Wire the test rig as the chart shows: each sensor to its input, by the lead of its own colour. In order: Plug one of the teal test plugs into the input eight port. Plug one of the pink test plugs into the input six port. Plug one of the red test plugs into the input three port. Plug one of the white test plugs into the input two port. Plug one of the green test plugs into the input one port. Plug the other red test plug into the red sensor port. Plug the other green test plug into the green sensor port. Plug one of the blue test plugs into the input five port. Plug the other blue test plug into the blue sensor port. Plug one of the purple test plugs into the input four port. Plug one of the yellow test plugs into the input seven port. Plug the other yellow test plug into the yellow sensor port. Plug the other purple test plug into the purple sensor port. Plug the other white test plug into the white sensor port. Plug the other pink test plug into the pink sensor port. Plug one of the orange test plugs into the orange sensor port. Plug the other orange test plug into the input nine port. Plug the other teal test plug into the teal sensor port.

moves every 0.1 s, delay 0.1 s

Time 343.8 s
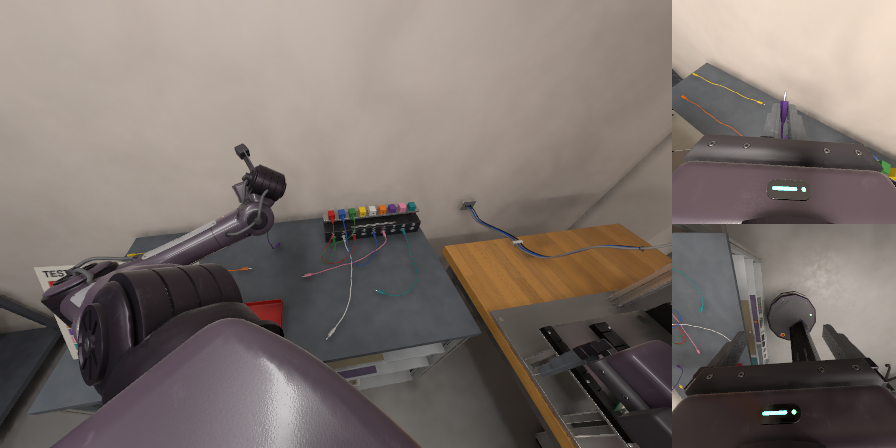C545 R575589253500600500525500403110e605507185 L440602384454556569583499556010e398584294 E542545

L543522487495506499500
L544523493493506499500
L545523497493506499500
L545523498493505498500
L545524498493505498500
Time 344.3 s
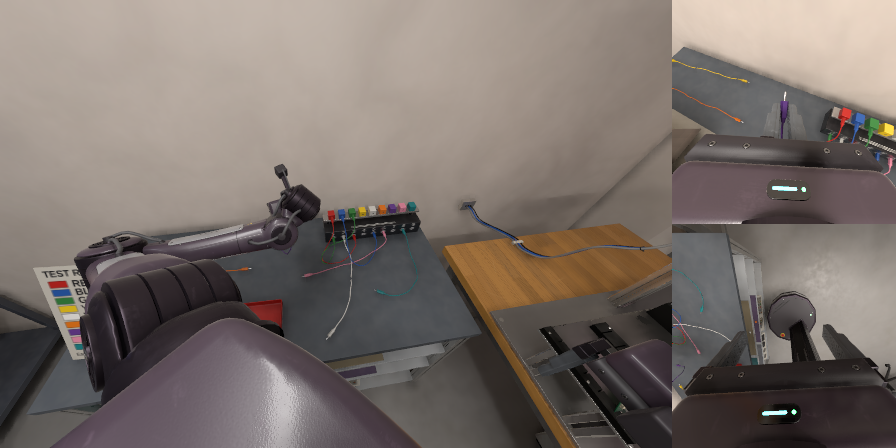C545 R575589253500600499525499403110e604507184 L461613380461563567588504548010e403583304 E542545

L545524497492505498500
L546523498492505498500
L547523499493505498500
L548523499493506499500
L548522498493506499500
